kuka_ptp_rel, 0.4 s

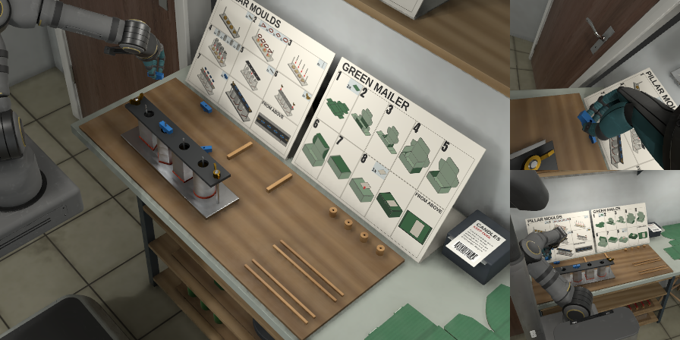R joints 115 -42 99 113 88 58 -87, 509 65 164, 2 0 -100, 85 52 2, 8, tips 13 28 104, 20 49 105, 5 48 105. Torso joints 577. Base. Camera -308 -1236 1349, 47 52 -71, 75 -66 1

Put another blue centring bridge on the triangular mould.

PTP_REL {A1 -14.94, A2 -2.08, A3 -15.97, A4 10.22, A5 -4.43, A6 -4.89, A7 13.79}
GRIP(0.0)
